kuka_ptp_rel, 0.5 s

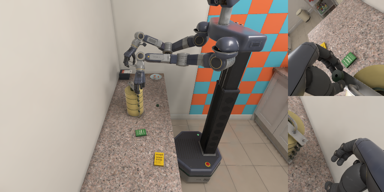R joints 29 69 -47 67 62 -81 -19, 639 -169 344, 0 0 -100, 77 64 0, 42, tips 15 19 125, 24 75 125, 6 75 125, -10 40 66, -21 39 60. L joints -53 73 73 56 -103 -91 85, 566 101 262, 1 0 -100, -7 -100 0, 18, tips 15 -30 124, 24 -61 125, 7 -63 125, -11 -43 56, -22 -42 51. Torso joints 711. Base. Camera 474 1012 872, 4 -81 -58, -100 -3 -3

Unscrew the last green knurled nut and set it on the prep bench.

R: PTP_REL {A1 -0.07, A2 0.03, A3 -0.01, A4 -0.11, A5 -0.01, A6 0.03, A7 -0.01}
R: GRIP(41.6)
L: PTP_REL {A1 0.07, A2 1.64, A3 -1.36, A4 0.74, A5 -0.58, A6 -1.62, A7 -1.75}
L: GRIP(2.3)
L: SET_thumb({thumb_x 0.0, thumb_y -1.9, thumb_z -0.9})
L: SET_middle({middle_x -0.3, middle_y 1.7, middle_z -0.8})
